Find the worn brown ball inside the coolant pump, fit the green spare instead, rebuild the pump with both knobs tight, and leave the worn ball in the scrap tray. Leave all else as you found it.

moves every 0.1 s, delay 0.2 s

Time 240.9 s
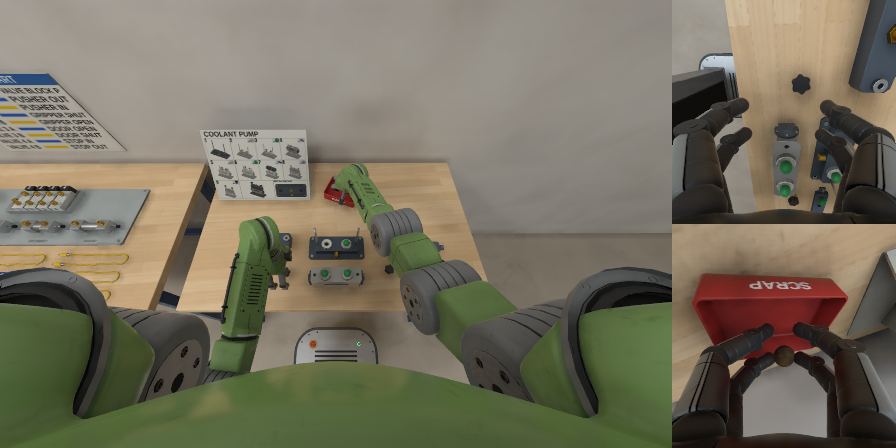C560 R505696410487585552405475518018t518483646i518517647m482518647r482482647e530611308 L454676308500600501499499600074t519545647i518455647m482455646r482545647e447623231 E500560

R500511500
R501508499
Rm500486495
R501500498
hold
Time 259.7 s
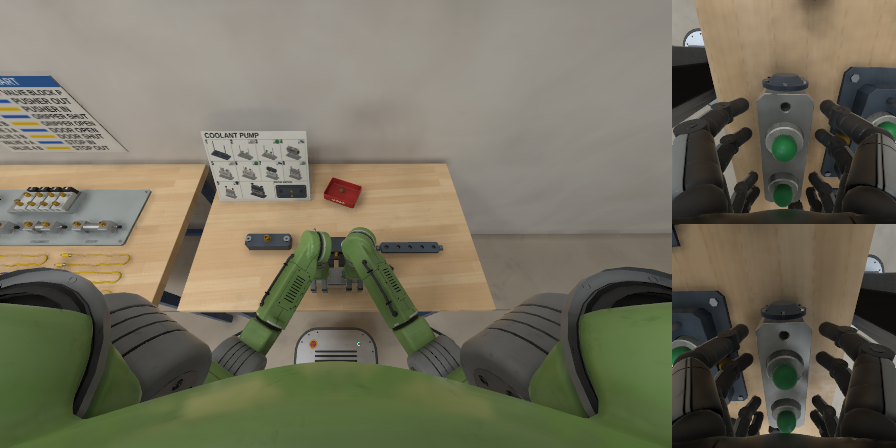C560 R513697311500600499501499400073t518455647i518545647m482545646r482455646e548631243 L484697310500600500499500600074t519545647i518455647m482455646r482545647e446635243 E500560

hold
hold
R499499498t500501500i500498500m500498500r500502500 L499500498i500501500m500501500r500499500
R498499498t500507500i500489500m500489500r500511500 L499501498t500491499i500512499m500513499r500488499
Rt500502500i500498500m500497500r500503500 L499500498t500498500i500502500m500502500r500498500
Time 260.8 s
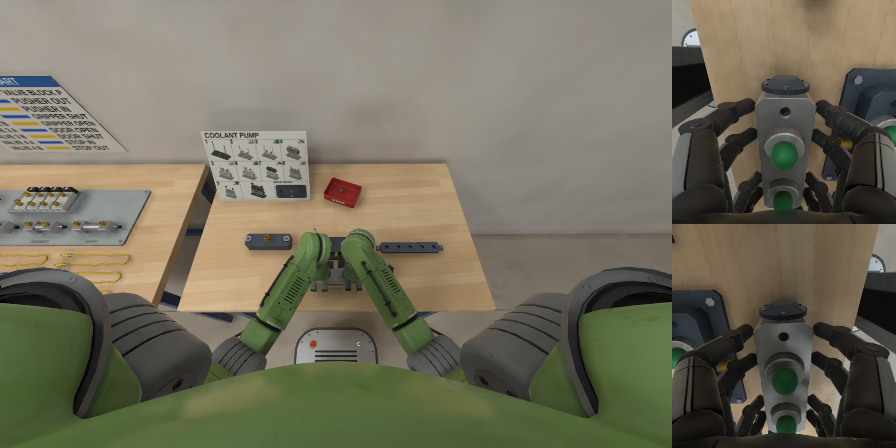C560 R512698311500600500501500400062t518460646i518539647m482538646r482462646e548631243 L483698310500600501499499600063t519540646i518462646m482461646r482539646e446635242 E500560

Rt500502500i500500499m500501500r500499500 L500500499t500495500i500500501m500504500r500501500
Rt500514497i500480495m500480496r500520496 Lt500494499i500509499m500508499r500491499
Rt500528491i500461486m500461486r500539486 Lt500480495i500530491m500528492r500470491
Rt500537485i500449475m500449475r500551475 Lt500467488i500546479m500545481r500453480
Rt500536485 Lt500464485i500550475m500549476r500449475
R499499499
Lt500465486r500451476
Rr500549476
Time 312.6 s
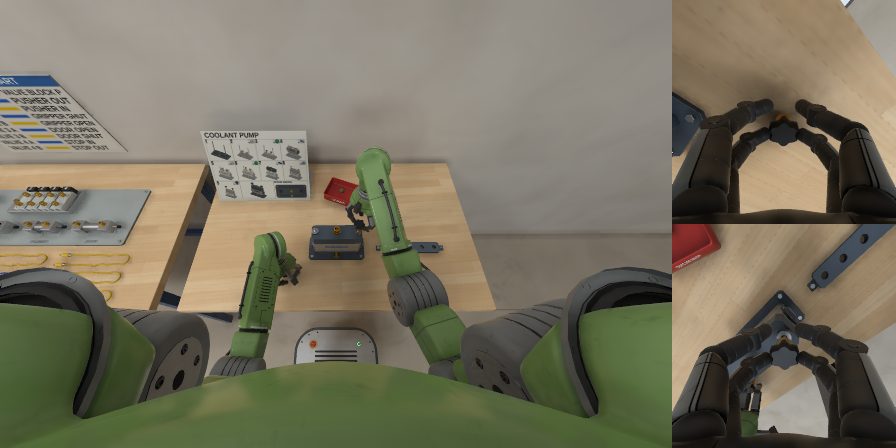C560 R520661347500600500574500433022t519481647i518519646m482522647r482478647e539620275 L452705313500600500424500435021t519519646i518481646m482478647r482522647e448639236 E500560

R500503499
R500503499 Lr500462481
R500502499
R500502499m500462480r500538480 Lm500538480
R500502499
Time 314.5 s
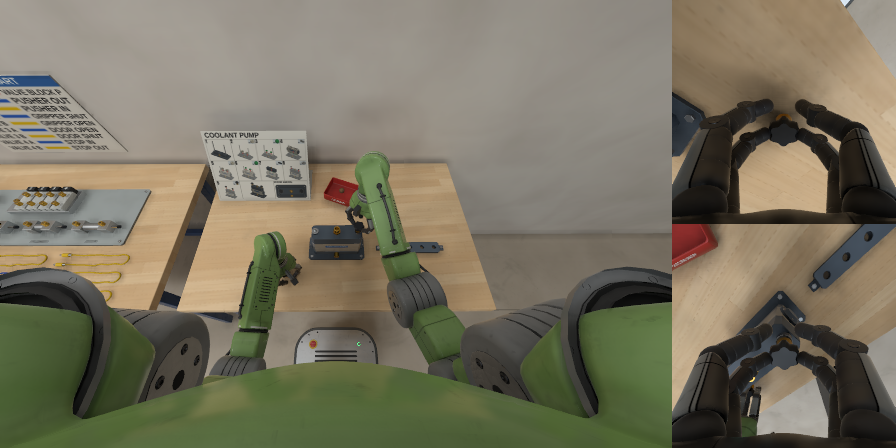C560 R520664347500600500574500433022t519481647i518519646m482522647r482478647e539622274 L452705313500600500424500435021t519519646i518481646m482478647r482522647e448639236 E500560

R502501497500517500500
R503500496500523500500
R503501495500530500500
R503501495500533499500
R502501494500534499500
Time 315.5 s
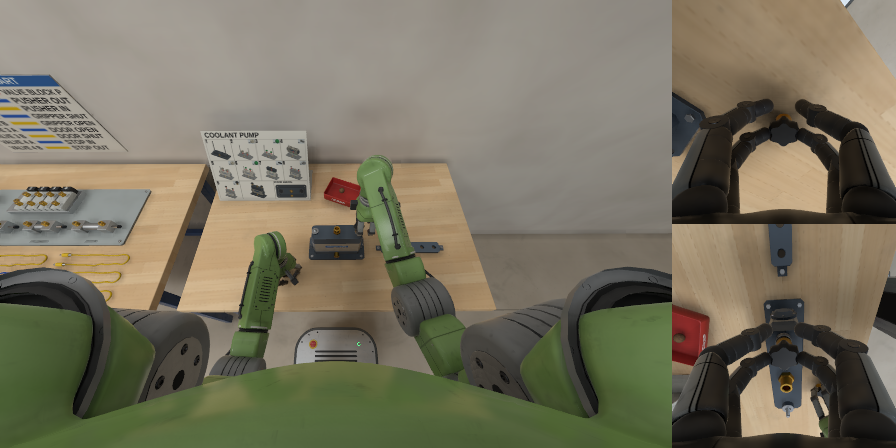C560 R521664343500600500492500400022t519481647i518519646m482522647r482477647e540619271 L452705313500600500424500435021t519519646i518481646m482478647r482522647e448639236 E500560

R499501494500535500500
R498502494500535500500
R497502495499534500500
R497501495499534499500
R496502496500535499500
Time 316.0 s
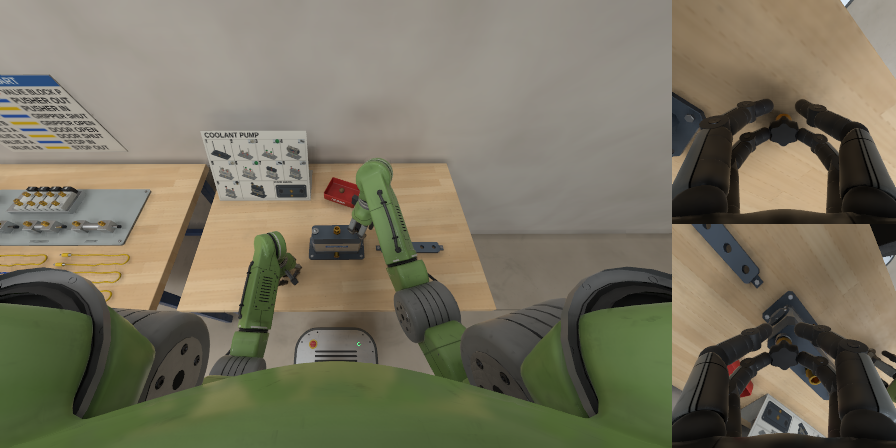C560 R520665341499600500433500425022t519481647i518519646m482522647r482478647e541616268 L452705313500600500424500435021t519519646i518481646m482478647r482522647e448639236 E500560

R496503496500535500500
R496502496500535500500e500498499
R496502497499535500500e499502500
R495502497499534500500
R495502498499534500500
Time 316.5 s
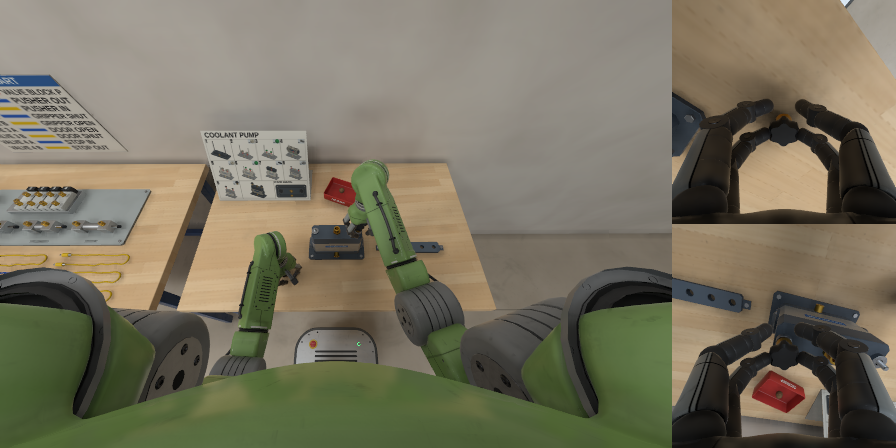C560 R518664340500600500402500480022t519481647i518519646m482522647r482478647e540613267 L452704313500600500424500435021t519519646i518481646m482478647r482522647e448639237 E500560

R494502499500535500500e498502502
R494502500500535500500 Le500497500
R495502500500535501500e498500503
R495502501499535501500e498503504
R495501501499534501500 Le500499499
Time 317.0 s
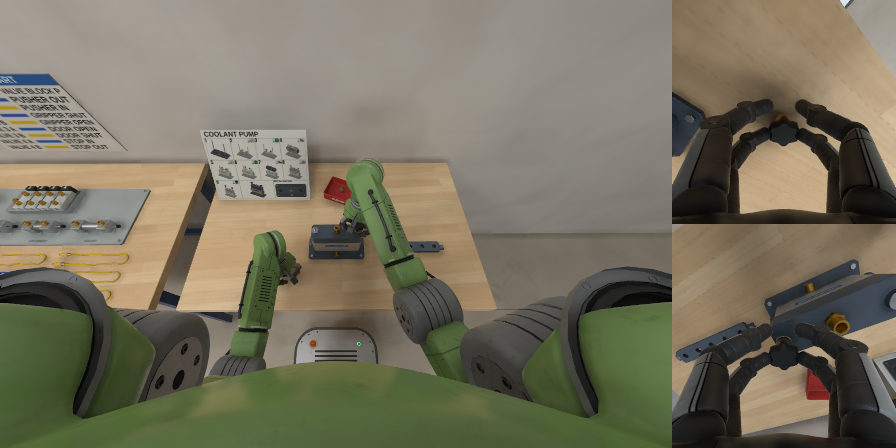C560 R515664340500600500410500543022t519481647i518519646m482522647r482477647e539612268 L452704313500600500424500435021t519519646i518481646m482478647r482522647e447640237 E500560

R495502502500534500500e498497504
R496502503500535500500
R496501503500535501500e498502504
R497501503500534501500
R498501503500535501500
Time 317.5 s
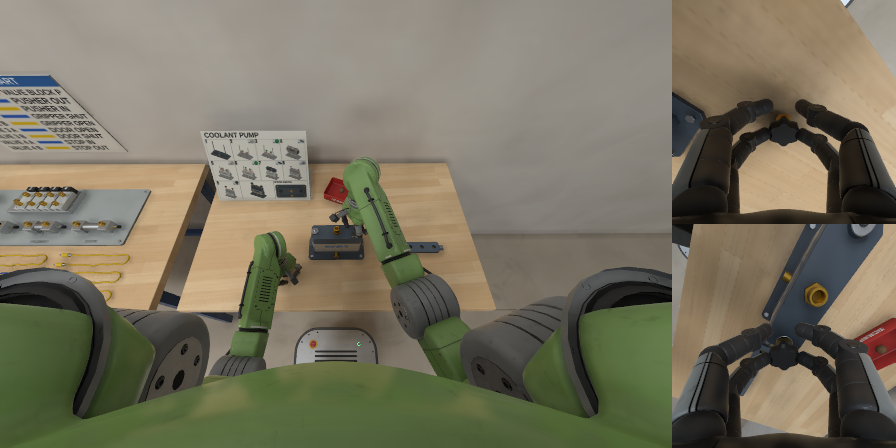C560 R513665342500600500453500588022t519481647i518519646m482522647r482477647e538611270 L452704313500600500424500435022t519519646i518481646m482478647r482522647e447639237 E500560

R498502503500535500500e499497504
R499502503500535500500e499503504 Le500496500
R499502503500534501500
R500502503500534501500
R500502503500535501500
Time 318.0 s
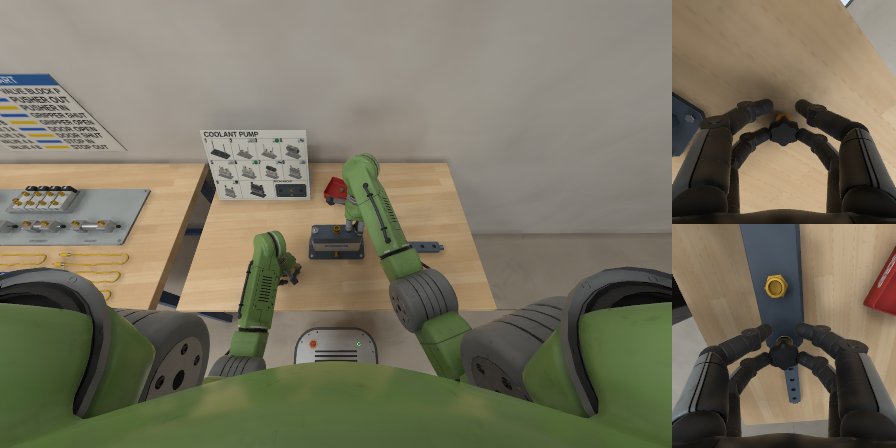C560 R513664345500600500515500599022t519481647i518519646m482522647r482477647e538610272 L452704313500600500424500435022t519519646i518481646m482478647r482522647e447639236 E500560

R501502503500535500500e500501502
R502502503500535500500
R502501503501535500500e501502502
R503501502501535500500r500538481 Le500497500
R504501502501535501500e502501501
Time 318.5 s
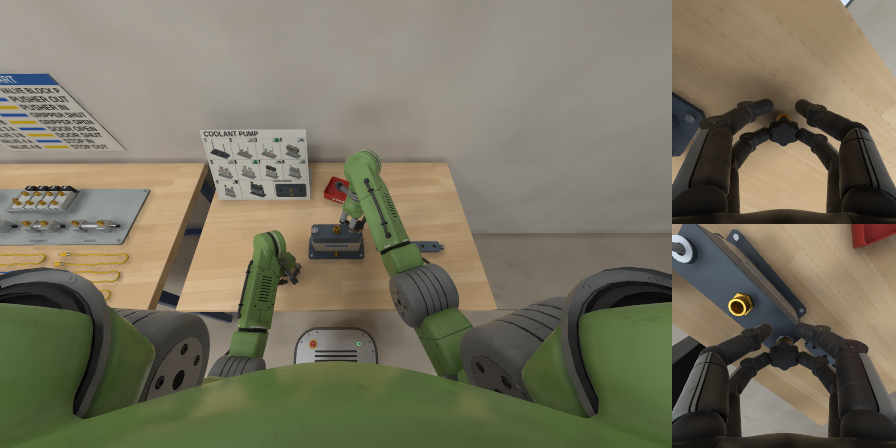C560 R514663347501600500571500570022t519481647i518519646m482522647r482477647e537608274 L452703313500600500424500435022t519519646i518481646m482478647r482522647e447638237 E500560

R504502501500535501500
R504501501500534500500e501502500
R504501501500531500500 Le500497500
R504501500501527500500
R503501499501520500500
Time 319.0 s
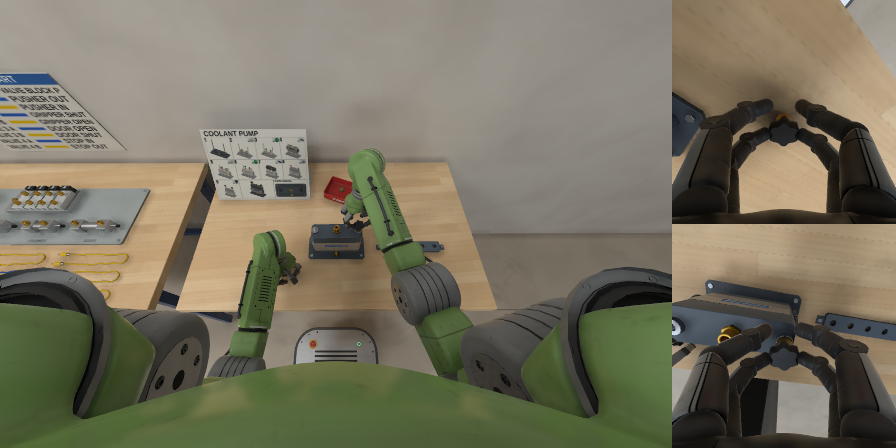C560 R516663348500600500599500514022t519481647i518519646m482522647r482478647e538607275 L452703313500600500424500435022t519519646i518481646m482478647r482522647e447638237 E500560

R501501499500514500500e501505499
R500501499500507500500 Le500500499
Rr500538482
hold
hold
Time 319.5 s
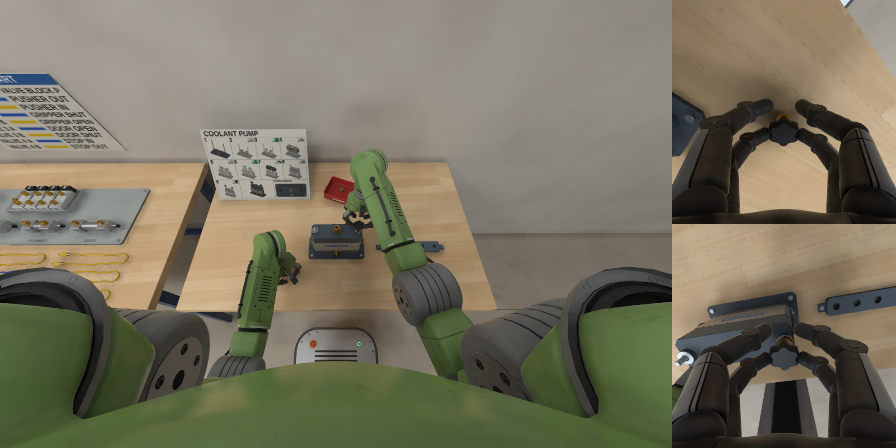C560 R517664348500600500599500486022t519481647i518519646m482522647r482478647e539607274 L452703313500600500424500435022t519519646i518481646m482478647r482522647e447638237 E500560

Rt500496500i500504500m500465482r500535483
Rt500491500i500509500m500470485r500530485
Rt500488500i500512500m500475487r500525487
Rm500477488r500523488
Rm500478489r500521489
Rm500480490r500519491
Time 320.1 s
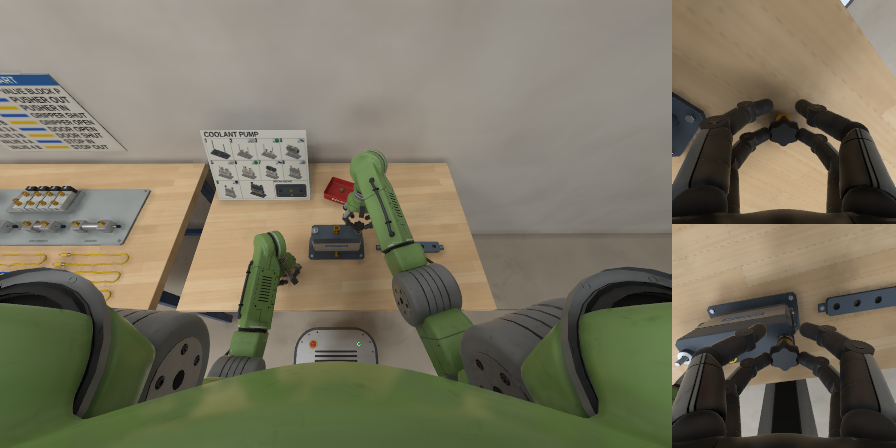C560 R517664348500600500599500487038t519473647i518526647m482523646r482478646e539607274 L452704313500600500424500435022t519519646i518481646m482478647r482522647e447638236 E500560

Ri500501500m500481492r500518492
Rm500482493r500516494
Rm500484494r500514495
Rm500485495r500513496
R500498499500499500500m500487496r500511496
R499499499500494500500m500488497r500509497
R498499499500486500500m500490498r500508498
R497499499500475500500m500491498r500506499
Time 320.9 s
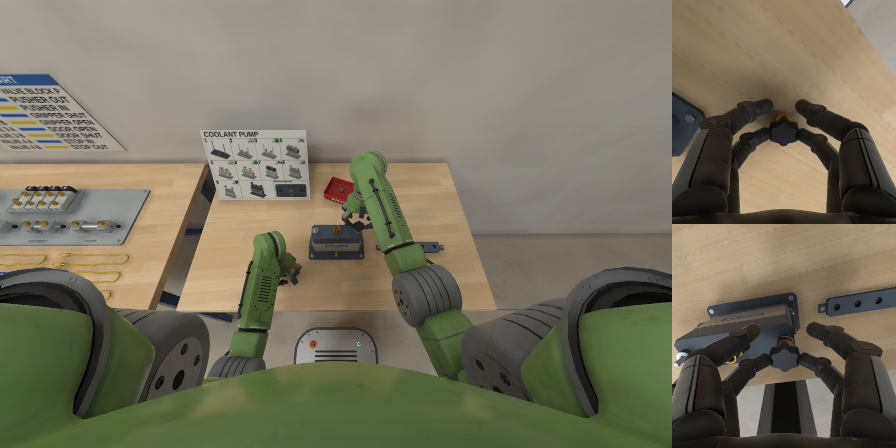C560 R517664348500600500599500487047t519468647i518532647m482524644r482477644e539607273 L452704313500600500424500435022t519519646i518481646m482478647r482522647e447638236 E500560

R496499499500466500500m500492498r500505499e498508502
R494500498500459500500m500494499r500503500 Le500500500
R493500496500453500500m500496500r500502500
R493500495500450500500m500497500r500501500
R494500494500450500500m500498500r500499500e499511498
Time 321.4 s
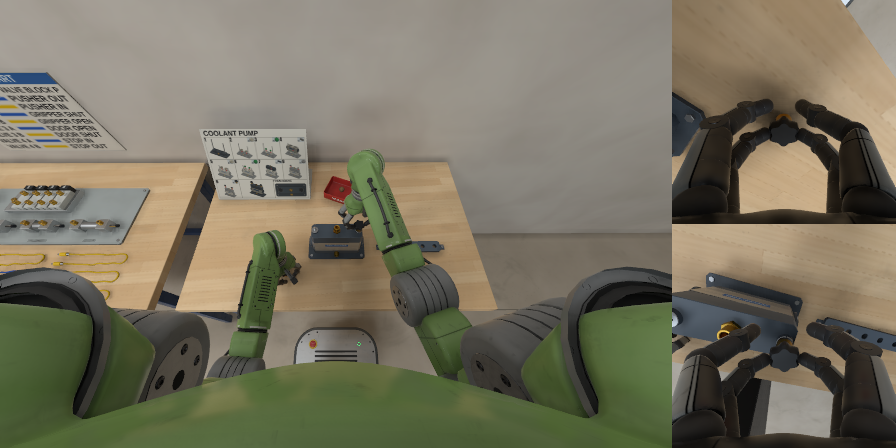C560 R515663348500600500593499536047t519468647i518532647m482524645r482476645e538609274 L452703313500600500424500435022t519519646i518481646m482478647r482522647e447637236 E500560

R495500493500450500500m500499500r500498501 Le500500500
R496500492499450500500m500501500r500496501
R498498491499451500500m500502500r500496501
R500499491500451500500m500502500r500495501
R501499491500450500500m500502500e501512496
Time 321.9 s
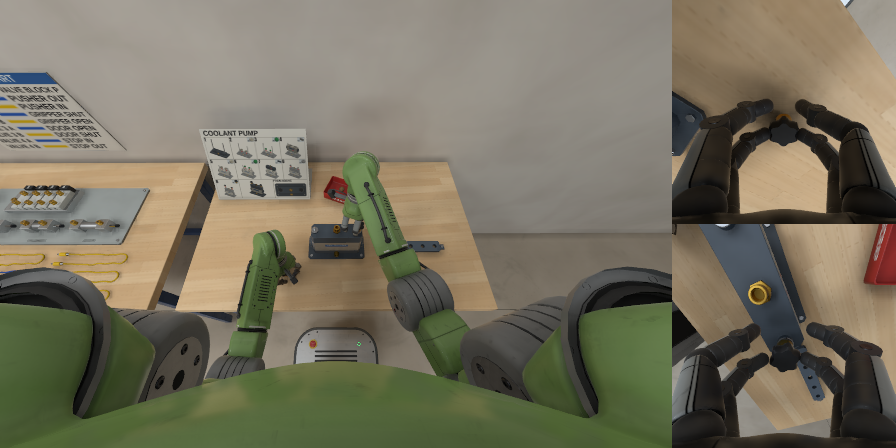C560 R512663345500600500527500596047t519468647i518532647m482526646r482474646e537613272 L452703313500600500424500435022t519519646i518481646m482478647r482522647e447637236 E500560

R502500492500450500500m500503501r500497500 Le500500500
R504499493499450500500m500504501
R505499494499450500500
R506501495500451500500
R507500496500450500500
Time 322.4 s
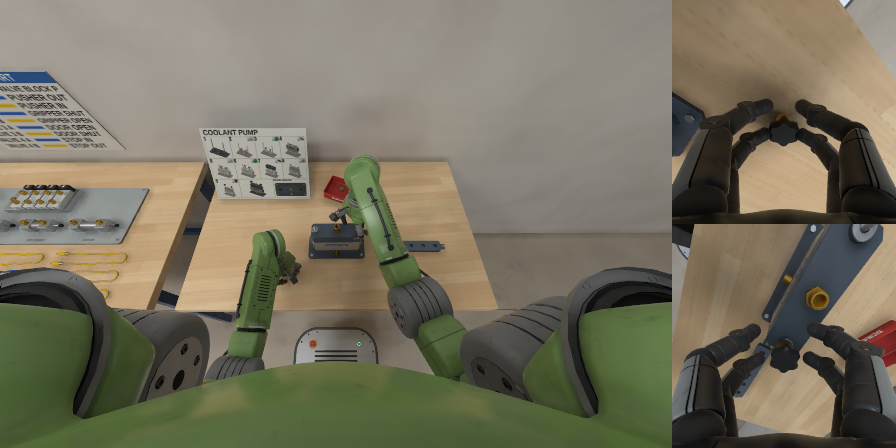C560 R513662341500600500439500579047t519468647i518532647m482530647r482469647e538617270 L452702313500600500424500435022t519519646i518481646m482478647r482522647e448636236 E500560

R508500496500450500500
R508499498500450500500
R508499499500450500500e502500500
R507500501500450500500
R507501502500451499500e501498502
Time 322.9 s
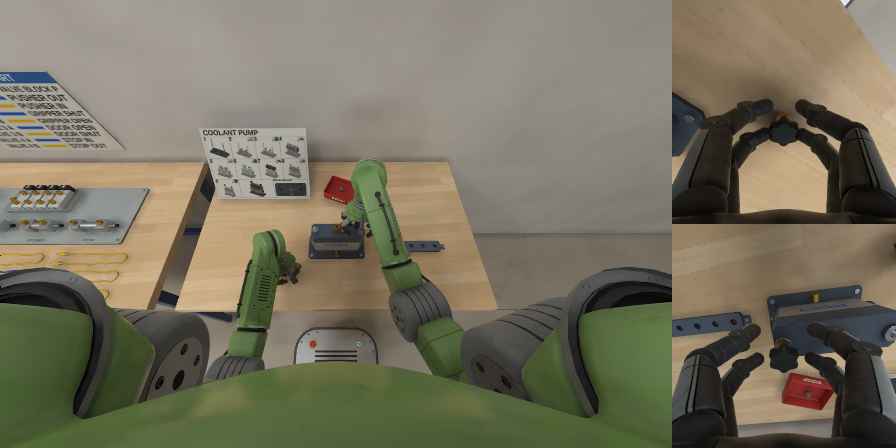C560 R517662339499600500400499499047t519468647i518532647m482532647r482468646e540622269 L452702313500600500424500435022t519519646i518481646m482478647r482522647e448636236 E500560

R506500504500451499500 Le500504499
R505499504500450500500e500499504
R504500505500450500500
R503498507501450500500e500497505
R502500507500451500500 Le500504500
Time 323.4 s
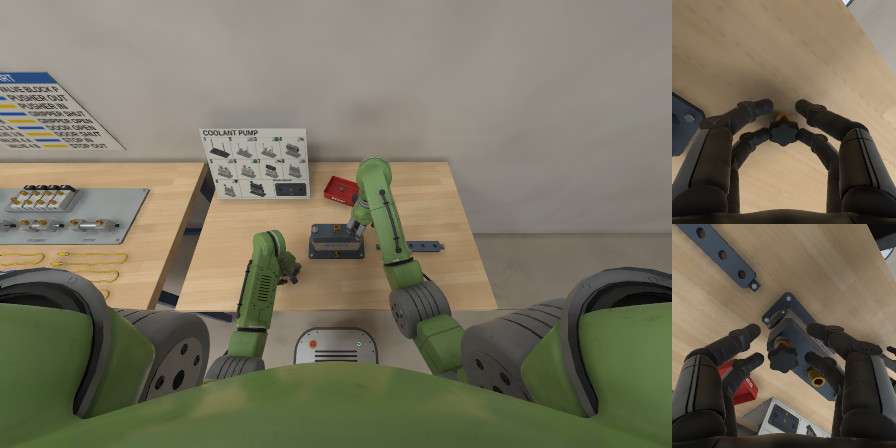C560 R520663341500600499440499420047t519468647i518532647m482532647r482468646e540622270 L452702313500600500424500435022t519519646i518481646m482478647r482522647e448636236 E500560

R501499506500455500500e499500506
R501500504501462500500
R500498504501471500500
R500499502500480500500
R500499500500490500500
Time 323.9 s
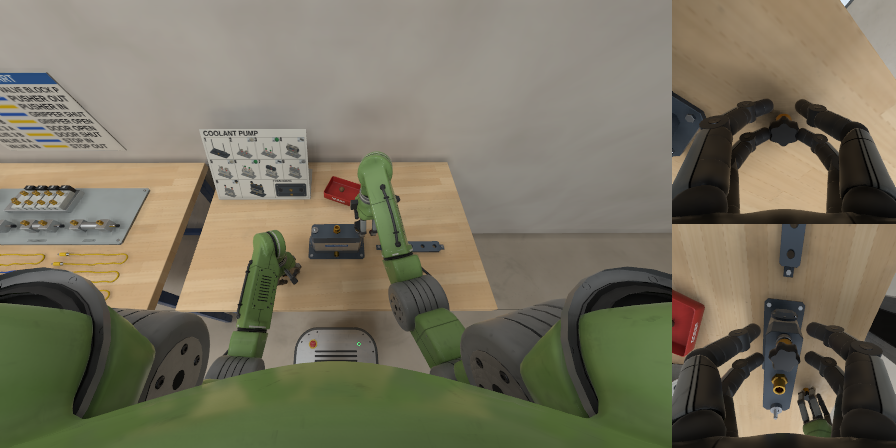C560 R521663344500600500520500402047t519468647i518532647m482532647r482468646e540622273 L452703313500600500424500435022t519519646i518481646m482478647r482522647e448636236 E500560

R500499499t500503500i500497500m500497500r500503500
Rt500509500i500492500m500491500r500508500
Rt500512500i500488500m500488500r500512500
Rt500503499i500495499m500495499r500504499
Rt500511496i500483495m500483494r500516495
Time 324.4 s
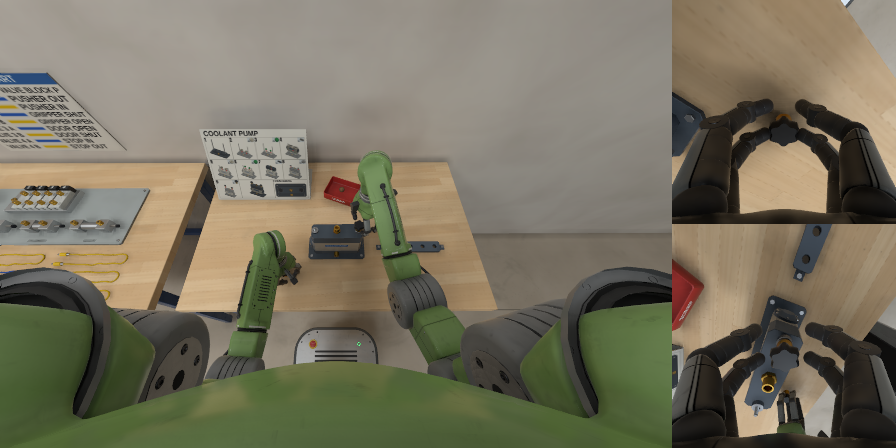C560 R521663345500600500538500407041t519472647i518529647m482529647r482471646e539623274 L452703313500600500424500435022t519519646i518481646m482478647r482522647e448636236 E500560

Rt500519492i500472488m500470487r500529488
Rt500525489i500466482m500461480r500538481
Rt500516492i500477487
Rt500507497i500490495m500467484r500532485
Rt500503498i500495498m500471487r500527488
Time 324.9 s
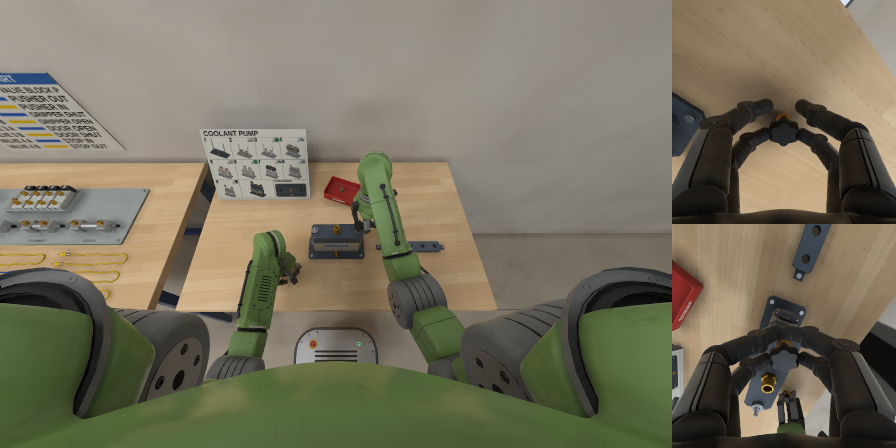C560 R521663345500600500538499407000t518492641i518503639m482523646r482478646e539623274 L452703313500600500424500435022t519519646i518481646m482478647r482522647e448636236 E500560

Rt500501500i500498500m500475490r500524491
Rt500499500i500500501m500477491r500522492
Rt500499500i500501500m500479492r500520492
Rt500499501i500503501m500481493r500518494
R500499499500504500500t500499501
R501498498500509500500i500501500m500480493r500519493e501494498
R501498497500515500500t500501500
R501499497500520500500t500500499
R501498495501526500500i500500501m500480493r500518494
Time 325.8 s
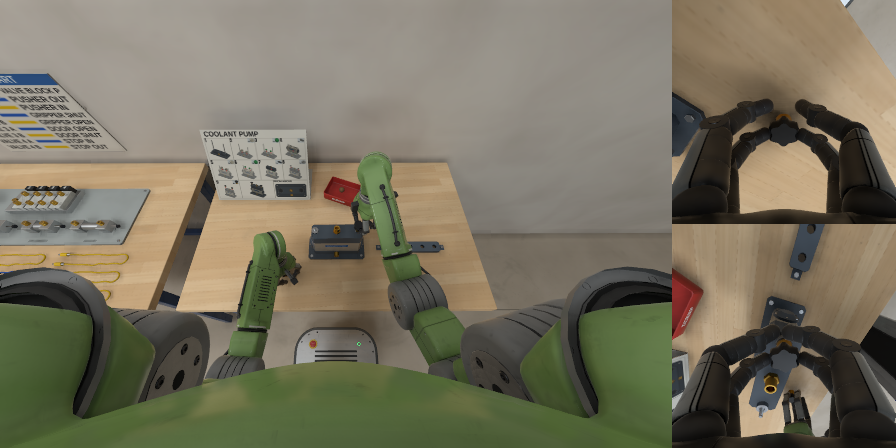C560 R521664345501600499529499404001t519489643i518506640m482523646r482477646e539623273 L452704313500600500424500435022t519519646i518481646m482478647r482522647e448637236 E500560

R501498494501531500500t500499500i500501501m500481493r500517494
R500499494500533500500t500501500i500499500m500478492r500520493
R499499494500534501500t500503499i500496498m500476491r500522491
R499498494500534501500
R498498494500534500500t500501500i500498499m500477492r500521492
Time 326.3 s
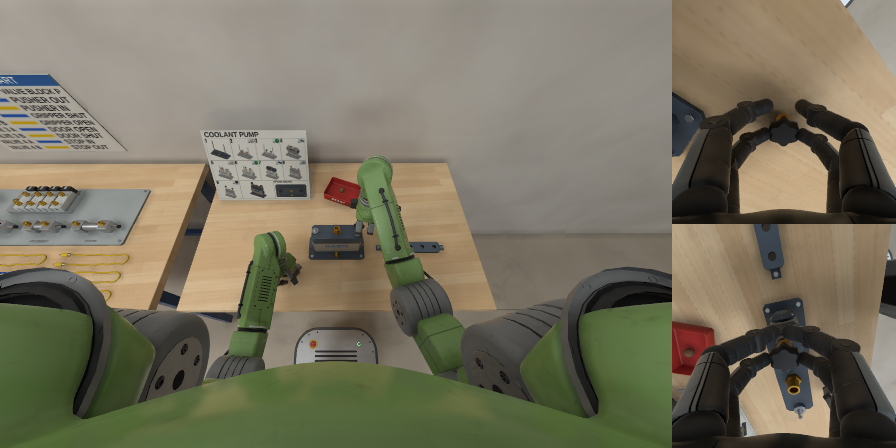C560 R521665343501600500477500403000t518490642i518505641m482523646r482477646e540621271 L452704313500600500424500435022t519519646i518481646m482478647r482522647e448637236 E500560

R498498495500534500500t500499500i500501500m500479492r500520493
R497498495500533500500r500519493
R496499495500534500500t500499501i500502501m500481493r500518494
R495499496500534500500i500501500m500480492r500519493
R495499496500534501500t500501500i500499500m500479492r500520493
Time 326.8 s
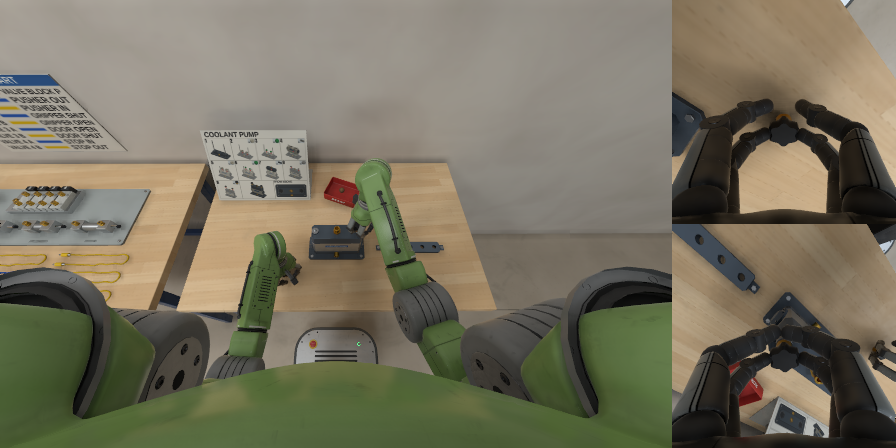C560 R520665340500600500424500435000t518490642i518505640m482523646r482477646e541618268 L452704313500600500424500435022t519519646i518481646m482478647r482522647e448637236 E500560

R495499497500534501500
R495499498500534500500t500500499i500500501m500480493r500519493e499498500
R495499498500533500500t500499501i500502501m500482494r500518494
R495499499500533500500t500498501r500517494
R495499500500534500500t500499501i500501500r500518494
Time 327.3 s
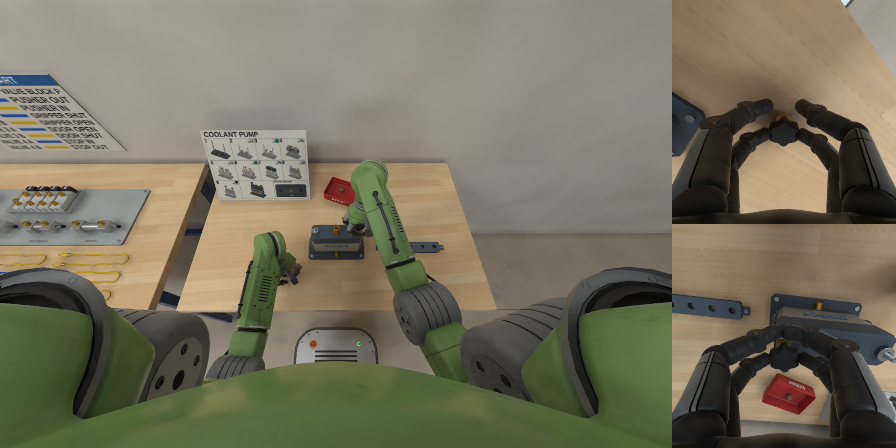C560 R517664339500600499400500492000t518490642i518505641m482523646r482477646e540614267 L452704313500600500424500435022t519519646i518481646m482478647r482522647e447636236 E500560

R495499500501534500500e498501502
R495499501501534500500r500517494
R495499502500533500500i500501500m500483494e498500504
R495500503500534500500
R496499503500534501500t500499499e498501504
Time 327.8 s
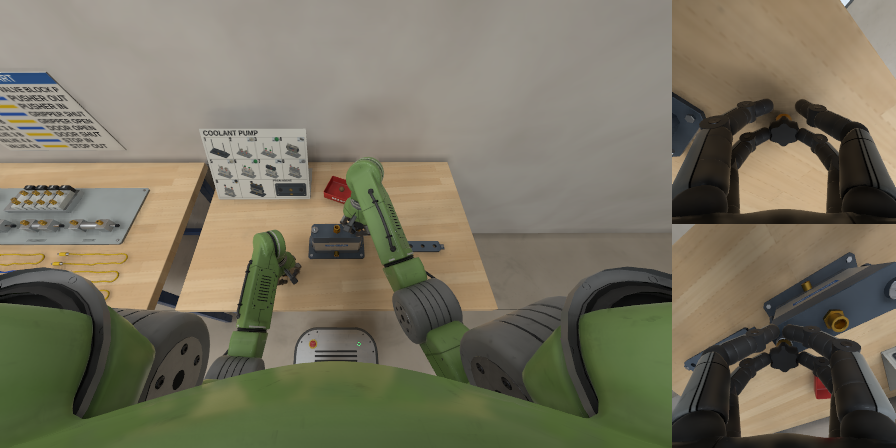C560 R514663340500600500415500552002t519488643i518507641m482523646r482477646e539612268 L452702313500600500424500435022t519519646i518481646m482478647r482522647e447636236 E500560

R496499503500534501500t500500499m500483494 Le500498500
R497500504500534500500t500501499i500498499m500481493r500519493e498498504
R497500504501534500500t500505498i500493497m500476490r500525490
R498500504501533500500t500507497i500490495m500473488r500528488e499500504
R499500504500533500500
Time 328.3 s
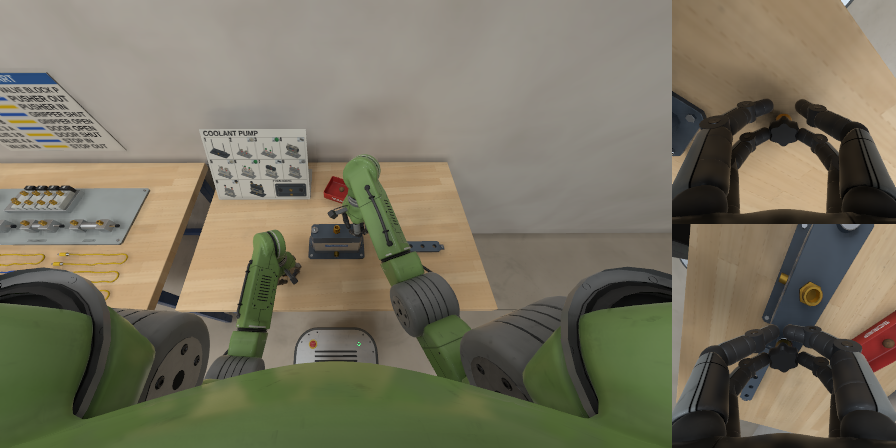C560 R512663342500600500462500592002t518489642i518507641m482522646r482476646e538610270 L452702313500600500424500435022t519519646i518481646m482478647r482522647e447636236 E500560

R499500505500534500500t500503499i500496498m500474490r500526490e499499505
R500500505501534500500t500502500i500497499m500476491r500525491 Le500497500
R501500504501534500500t500501499i500498499m500477491r500524491e500498503
R501500503500533500500t500501500i500499500m500478492r500523492e500502503
R502500503500533500500t500499500i500501500m500480493r500521493
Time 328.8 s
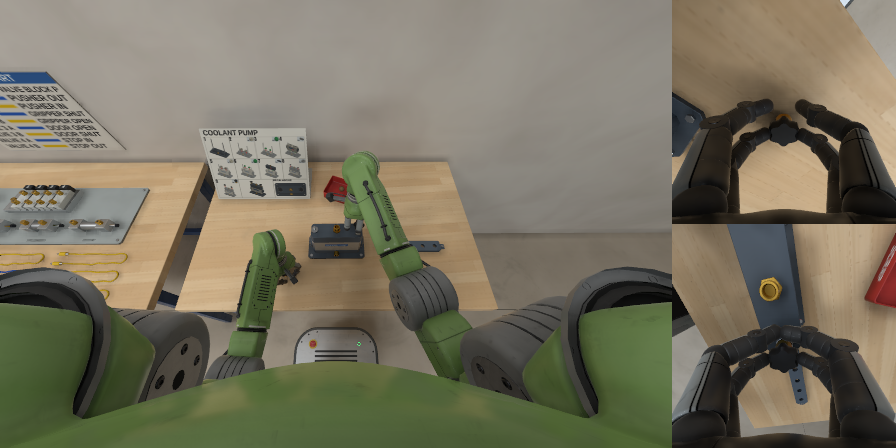C560 R512663345500600500523500597000t518491642i518504640m482522646r482476646e537609273 L452702313500600500424500435022t519519646i518481646m482478647r482522647e447637237 E500560

R502500503500534500500
R503500502501534500500i500501500m500480493r500520493
R503499502501534500500t500501500r500521493e501503501
R504500502500534500500i500498500m500478492r500522493 Le500497500
R504500502500533500500t500502499i500498499r500522492e501500502
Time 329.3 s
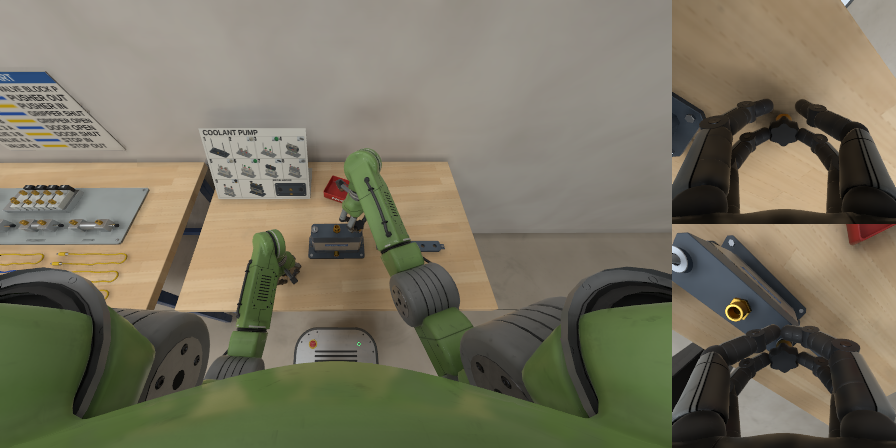C560 R514662347500600500576500566000t518490642i518505640m482523646r482477646e537607274 L452702313500600500424500435022t519519646i518481646m482478647r482522647e447636236 E500560

R504500501500533500500
R504500500500532500500t500499500i500501500m500480493r500520493e501504500
R503500500501528500500m500480493r500519494 Le500498500
R503499499501524500500r500519493e501501499
R502500499500518500500t500501500i500499500m500478492r500520493
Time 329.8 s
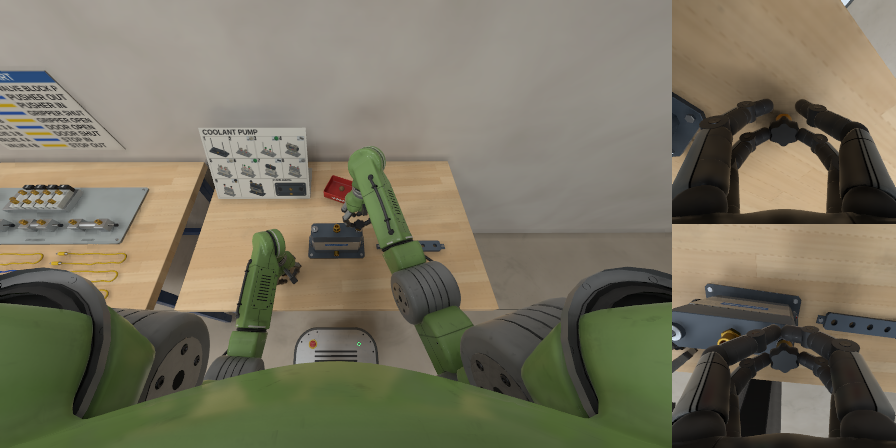C560 R516662348500600500599500511000t518490642i518505640m482523646r482477646e538606275 L452701313500600500424500435022t519519646i518481646m482478647r482522647e447635236 E500560

R501500499500512500500r500521492
R501500499500506500500i500498499m500477491
hold
Ri500499500m500479492r500520493
Ri500501500r500519493
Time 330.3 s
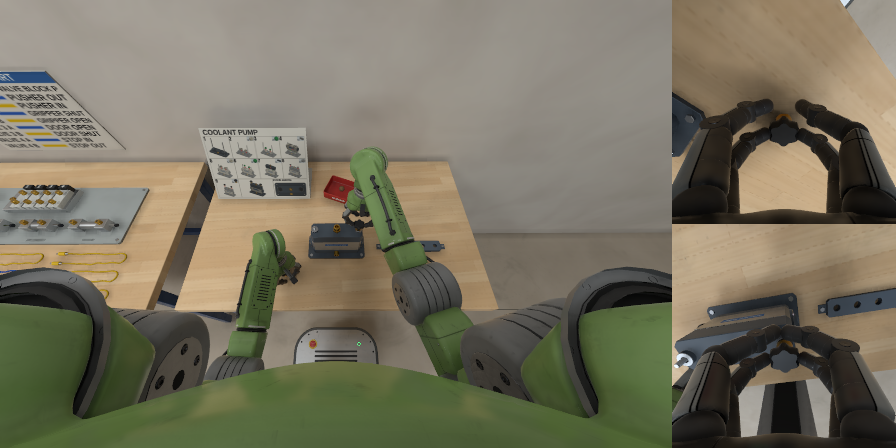C560 R517662348500600500599500487000t518490642i518504640m482523646r482477646e538607274 L452701313500600500424500435022t519519646i518481646m482478647r482522647e447635236 E500560

Rt500499500i500501501m500480493
Rt500495502i500507503m500486496r500512496
Rt500485504i500518505m500499499r500500499
Rt500480504i500525505m500508500r500492500
Ri500520504m500509501r500491501
Rt500492501i500512502m500509501r500491501
R500499499m500504501r500496501
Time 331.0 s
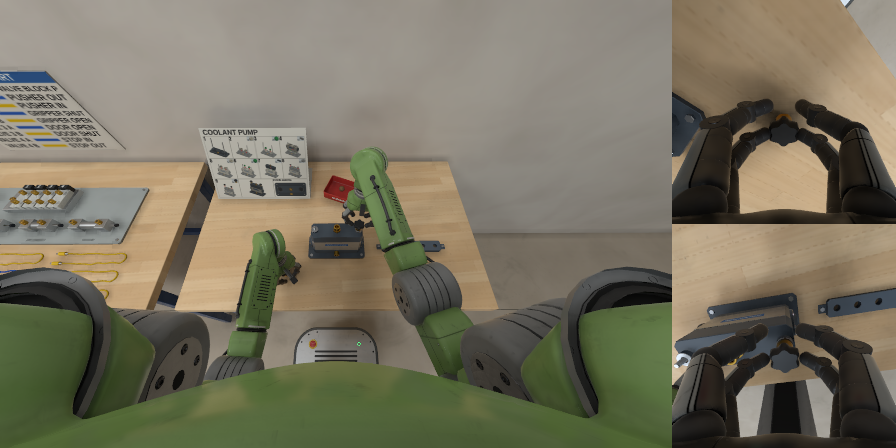C560 R517662348500600500599500487035t519473646i518524645m482527646r482473646e539607274 L452701313500600500424500435022t519519646i518481646m482478647r482522647e448635236 E500560

Rm500501500
Rm500499500
Rr500501500
hold
R499499499500494500500
R498499499500486500500e499506502
R496499500500475500500
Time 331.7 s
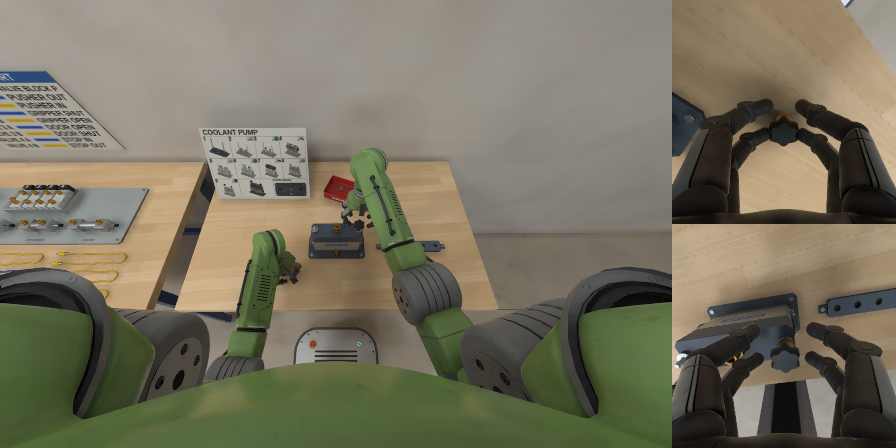C560 R517662348500600500599500488047t519469647i518532647m482532647r482468647e539607274 L452701313500600500424500435022t519519646i518481646m482478647r482522647e448635236 E500560

R495499499500466500500
R494499498500458500500
R494500496500453500500
R494500494500451500500
R495500493500450500500
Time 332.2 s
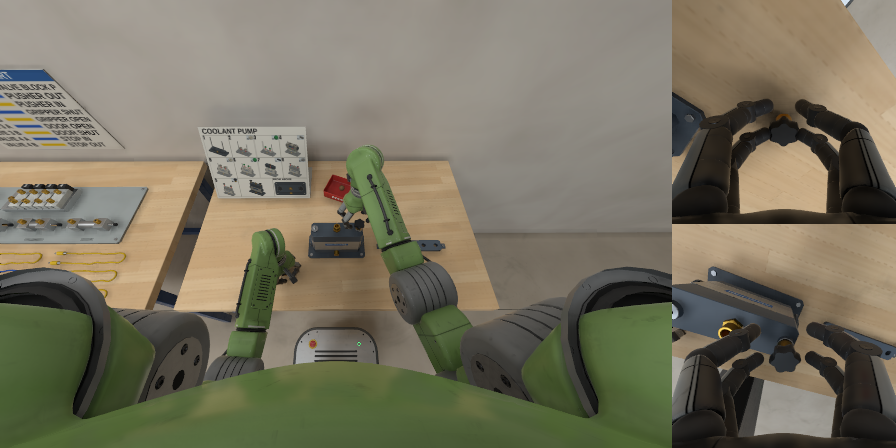C560 R515661348500600500589500545047t519468647i518532647m482532647r482468647e538608275 L452700313500600500424500435022t519519646i518481646m482478647r482522647e448635236 E500560

R496500492500450500500e500512497
R498499492500451501500 Le500496500
R500499492500451500500e501510497
R500498492500450500500 Le500496500
R501500491499450500500
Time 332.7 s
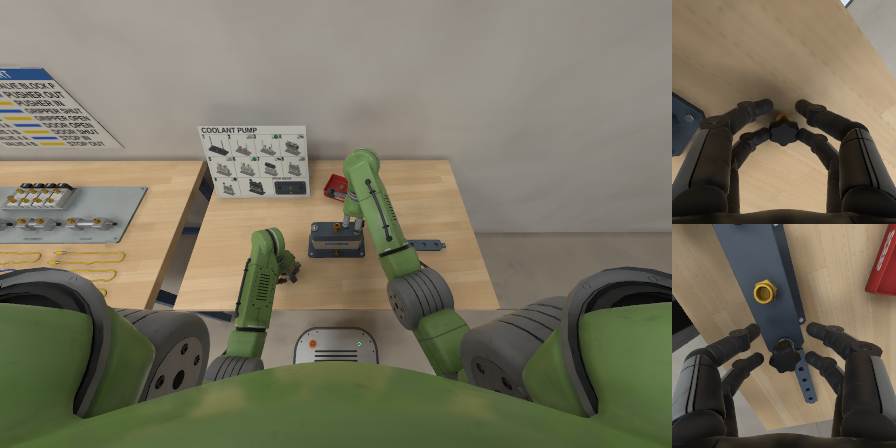C560 R512660345500600501518499598047t519468647i518532647m482532647r482468647e537613273 L452700313500600500424500435022t519519646i518481646m482478647r482522647e448635236 E500560

R502498492500450500500
R504501492500450500500
R506500492499450500500 Lm500538481
R506499494499450500500
R506499496500451500500e502502497
